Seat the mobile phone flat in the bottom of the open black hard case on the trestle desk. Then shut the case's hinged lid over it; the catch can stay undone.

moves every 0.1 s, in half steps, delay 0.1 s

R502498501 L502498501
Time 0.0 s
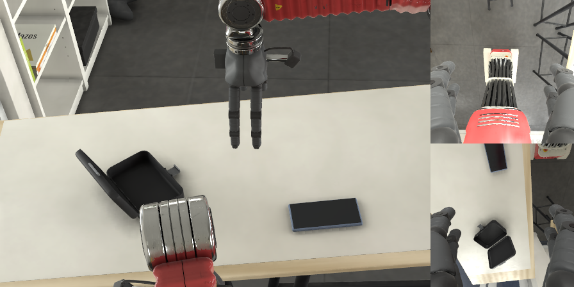C545 R500715484501600501490501400126t518426647i518574647m482574647r482426647e579654475 L479704365500600499514501599126t518574647i518426647m482426647r482574647e497681294

R502500501 L502500501
R502510501e498506493 L500510500e498516501
R500524500e495516488 L501524498e494532500
R501536498e495528490 L501536498e492544500
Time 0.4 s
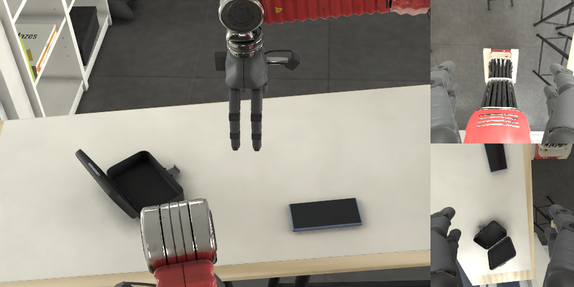C545 R500718485501600501490501400126t518426647i518574647m482574647r482426647e579654475 L479706365501600499514501599126t518574647i518426647m482426647r482574647e496682294

R501544498e496532493 L500544500e490548499
R502550501500500500500e495536494 L502550501e490552497
R502548501e495538496 L502548501e490550499
R500540500e497536497 L500540500e492546500
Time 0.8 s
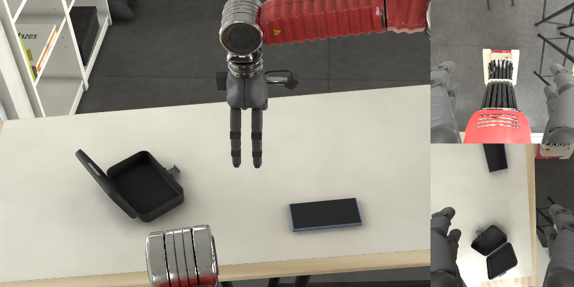C545 R500729485501600501490501400126t518426647i518574647m482574647r482426647e578661473 L478717365501600499514501599126t518574647i518426647m482426647r482574647e494693294

R501536498e497536497 L502536501e492544500
R502536499e499536498 L502536499e492544500
R502536499e499538498 L502536499e491544502
R502538501e497538497 L500538500501500498500e492544500
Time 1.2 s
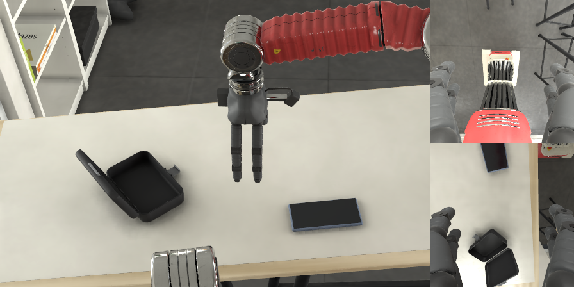C545 R500738484501600501490501400126t518426647i518574647m482574647r482426647e578669472 L478726365500600499514501599126t518574647i518426647m482426647r482574647e492703294

R502536501e497538497 L502538501e492542500
R502538501e499540498 L502538499e490544499
R502538499e499538498 L502538499e490544499
R502538499e499536498 L502538499e490542499
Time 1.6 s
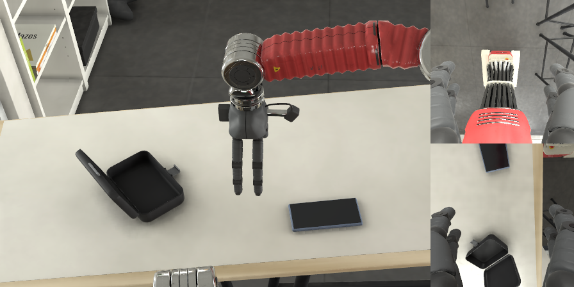C545 R500747485501600501490501400126t518426647i518574647m482574647r482426647e577678472 L478736365501600500514500599126t518574647i518426647m482426647r482574647e490712294

R502534499e499536498 L504534501e490538499
R504528499e502534494 L504528499499500502500e491536502
R504518501e502528492 L504518499e493528502
R504504501e502514492
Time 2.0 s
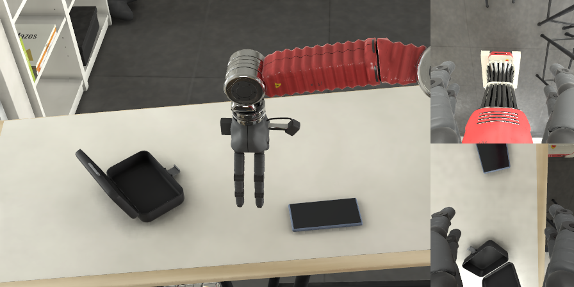C545 R500755485501600501490501400126t518426647i518574647m482574647r482426647e577686471 L478743365501600499514501599126t518574647i518426647m482426647r482574647e488721293

hold
L504496499
hold
R501500498500500500500
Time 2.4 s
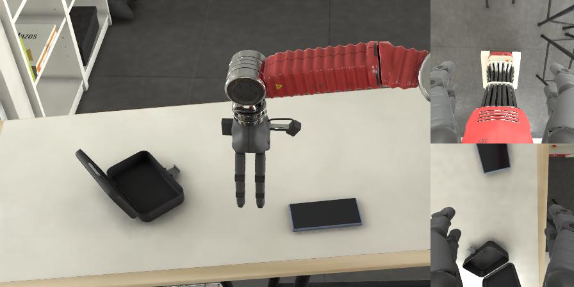C545 R500755485501600501490501400126t518426647i518574647m482574647r482426647e578687470 L479743365500600499514501599126t518574647i518426647m482426647r482574647e488723294

R502498499t500501500i500499500m500499500r500501500
R515500500500498500500t500504500i500496500m500496500r500504500e515508513
R529504500500496500500t500508500i500492500m500492500r500508500e532520526
R544508498500494500500t500510500i500490500m500490500r500510500e551534538
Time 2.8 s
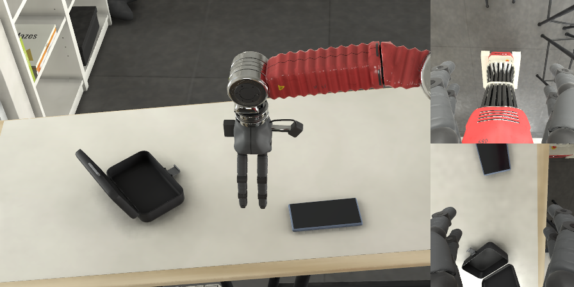C545 R502756485501600501491501400126t518429647i518571647m482571647r482429647e579688471 L479744365501600499514501599126t518574647i518426647m482426647r482574647e488723294

R557510498500492500500t500510500i500490500m500490500r500510500e563540540
R575518501500492500500t500508500i500490500m500490500r500510500e576536531
R588526505500490500500t500506500i500490500m500490500r500510500e586534519
R588534505500488500500t500505500i500490500m500490500r500510500e585534510
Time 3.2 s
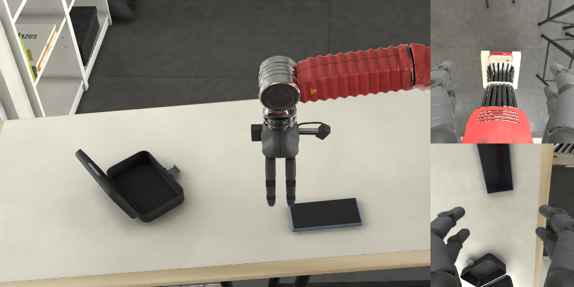C545 R516760485500600501497501400101t518441647i518558647m482558647r482442647e593696479 L479744365501600499514501599126t518574647i518426647m482426647r482574647e488723294

R582542505500488500500t500506500i500496500m500496500r500504500
R568546503499490498500t500507500i500496500m500496500r500504500
R554544501499492498500t500503501i500490500m500490500r500510500
R535536500501494498500t500496500i500501500m500501500r500499500
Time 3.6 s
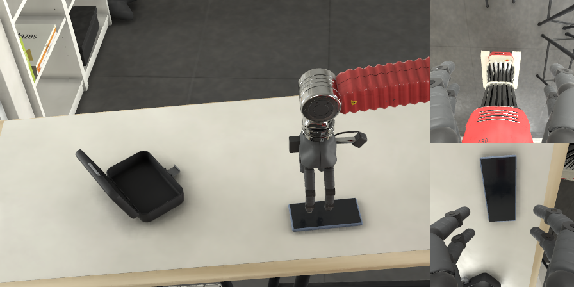C545 R532769486500600500505500400086t518449647i518551647m482551647r482449647e610703480 L479744365501600499514501599126t518574647i518426647m482426647r482574647e488723294

R519524499t500498500i500501500m500501500r500499500
R511514499501498498500t500503499
Rt500515499i500480498m500480498r500520498
Rt500502499i500501499m500501499r500499499
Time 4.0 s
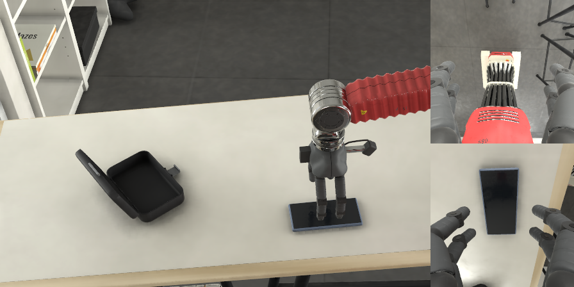C545 R536775486500600501508501400084t518449647i518549647m482549647r482451647e614705480 L479744365501600499514501599126t518574647i518426647m482426647r482574647e488723294

Rt500499500i500503500m500503500r500497500
Ri500510500m500510500r500490500
hold
hold
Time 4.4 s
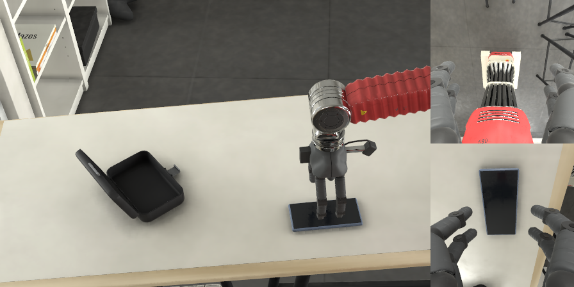C545 R536775486501600501508501400082t518451647i518549647m482549647r482451647e614705480 L479744365501600499514501599126t518574647i518426647m482426647r482574647e488723294

R502494501
hold
R502494501
hold
hold
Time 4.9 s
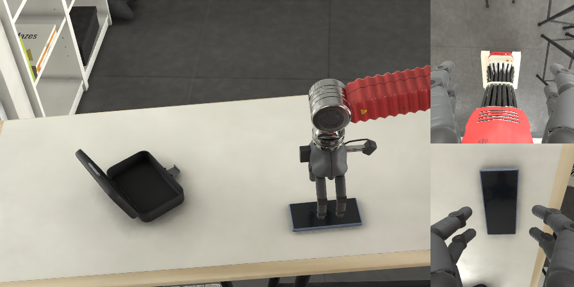C545 R536774486501600501508501400083t518451647i518549647m482549647r482451647e614705480 L479744365501600499514501599126t518574647i518426647m482426647r482574647e488723294

R500512500
R496528501
R493544502
R493552502
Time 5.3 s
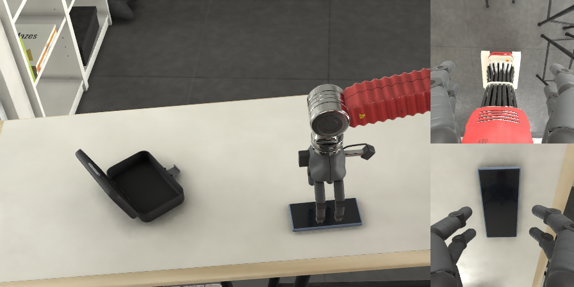C545 R535779486501600501508501400083t518451647i518549647m482549647r482451647e613706481 L479744365501600499514501599126t518574647i518426647m482426647r482574647e488723294

R497548503
R499536504
R502526501
R502516499
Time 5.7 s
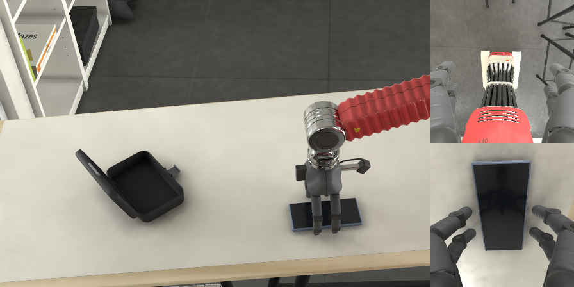C545 R534789487501600501508501400083t518451647i518549647m482549647r482451647e611708484 L479744365501600499514501599126t518574647i518426647m482426647r482574647e488723294

R500508500
hold
hold
R500508500t500503500i500497501m500497501r500503501
Rt500506500i500494501m500494501r500506501
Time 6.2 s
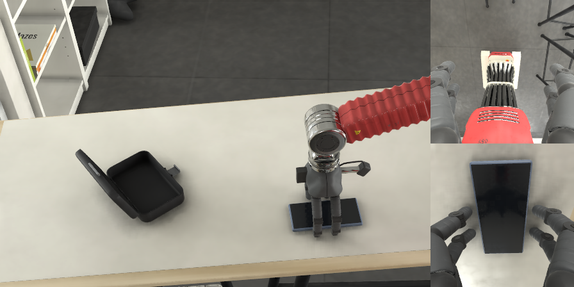C545 R534790487500600501508501400083t518451647i518549646m482549646r482450646e610709484 L479744365501600499514501599126t518574647i518426647m482426647r482574647e488723294

R501506498
Rt500503500m500495500
Ri500495500m500495500
hold
R500504500t500501500m500495500
Rt500503500i500495500m500495500
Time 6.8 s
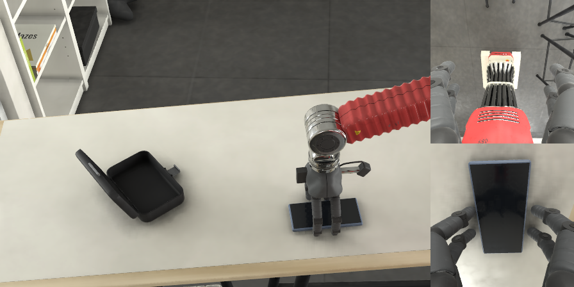C545 R534790486500600501508501400075t518456647i518547646m482546646r482451646e610709484 L479744365501600499514501599126t518574647i518426647m482426647r482574647e488723294

Ri500494500m500495500
Rt500499500m500495500
Ri500494500
R502504501m500499500
hold
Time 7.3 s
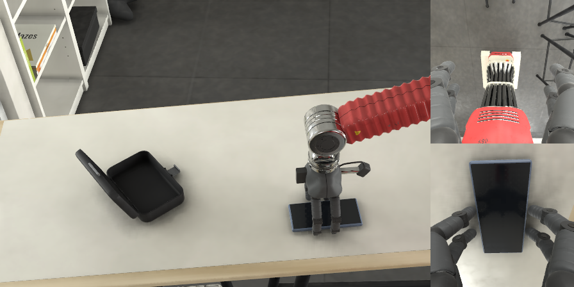C545 R534790486500600501508501400071t518456647i518543646m482543646r482451646e610709484 L479744365501600499514501599126t518574647i518426647m482426647r482574647e488723294

R502502501
Rr500501500
Rt500504500i500494500m500494500r500506500
Rt500508500i500489500m500488500r500512500
Rt500510499i500485499m500484499r500516500
Rt500510499i500485499m500486499r500513500
R502498501m500488499r500510500
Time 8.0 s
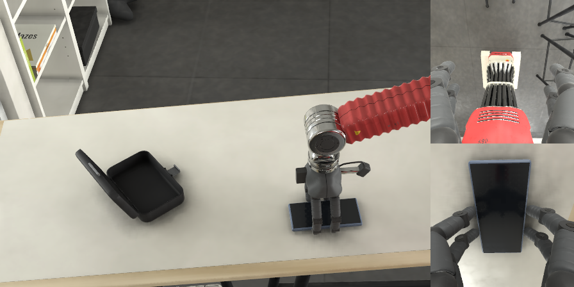C545 R534790486500600501508501400067t518457647i518540646m482540646r482456646e610709484 L479744365501600499514501599126t518574647i518426647m482426647r482574647e488723294

R502484501
R499466502i500487499
R493444502
R487432500
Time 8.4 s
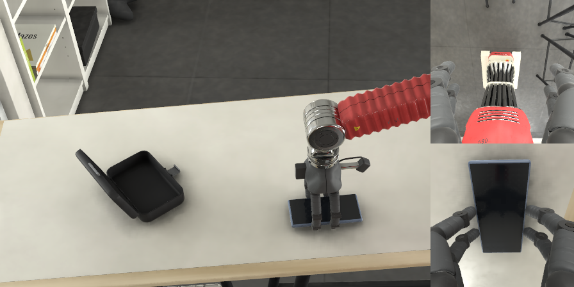C545 R534785487500600501508501400067t518457647i518540647m482540647r482456647e611708483 L479744365501600499514501599126t518574647i518426647m482426647r482574647e488723294

R485444502
R487460502
R493478502
hold
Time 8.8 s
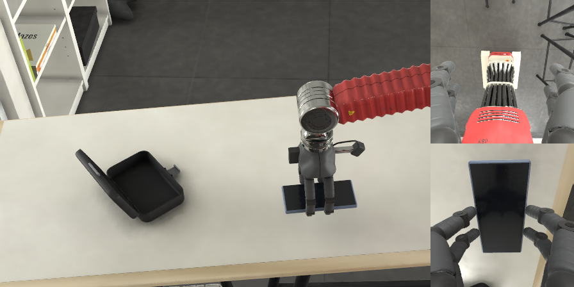C545 R531776487501600501508501400067t518457647i518540647m482540647r482456647e609706482 L479744365501600499514501599126t518574647i518426647m482426647r482574647e488723294

hold
hold
R494496500500494500500
R487494502502490501500
R477494506502484501500
